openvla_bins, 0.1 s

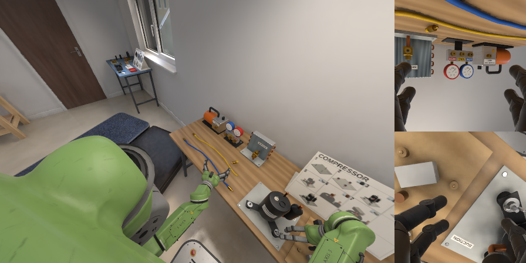R 471 483 580, 0 72 69, -95 -21 21, 106, tips 18 -24 147, 18 98 133, -18 65 147, -18 -24 147. L 119 214 791, 44 -36 82, -89 -31 34, 126, tips 18 71 147, 18 -71 147, -18 -71 147, -18 71 146. Base. Camera 825, 0 -72 -69

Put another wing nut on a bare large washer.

141 128 125 128 122 122 133 128 129 128 128 126 128 128 126 128 128 128 128 128 128 128 128 128 128 254 128 128 128 128 128 128 128 128 128 128 128 128 128 128 128
